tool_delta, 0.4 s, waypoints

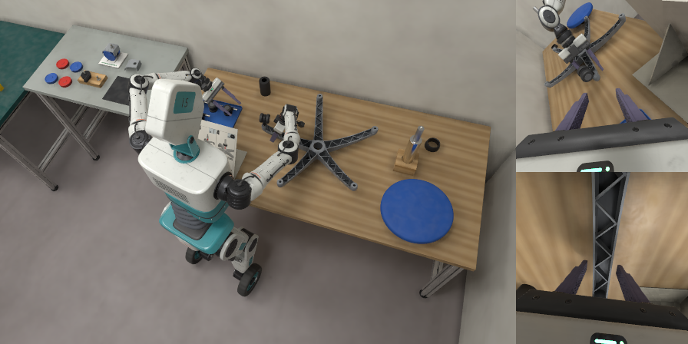R -65 1756 1232, -31 94 16, -47 0 -88, 70. L -273 1619 1315, 69 65 -32, -66 38 -65, 66. Base. Camera 1806, -8 87 50, 100 9 0

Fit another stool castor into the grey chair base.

R499500490500500500500 L479515478495493534500 B500500500
